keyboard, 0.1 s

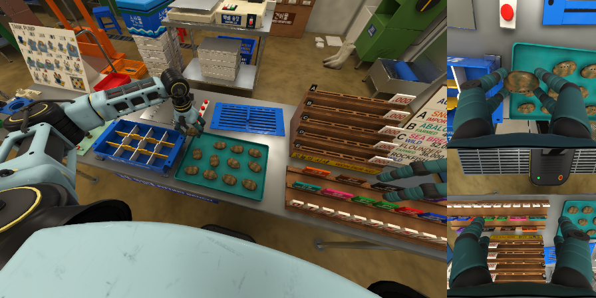R 359 260 70, 0 100 0, -97 0 25, 112, tips 19 -66 131, 19 66 131, -19 66 131, -19 -66 131. L -130 484 396, 5 100 2, 99 -5 -16, 40, tips 19 27 131, 19 -28 131, -19 -28 131, -19 28 131. Base. Camera 572, 0 84 54, 100 0 0

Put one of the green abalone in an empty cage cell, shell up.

L> a21 q1 l1 x15
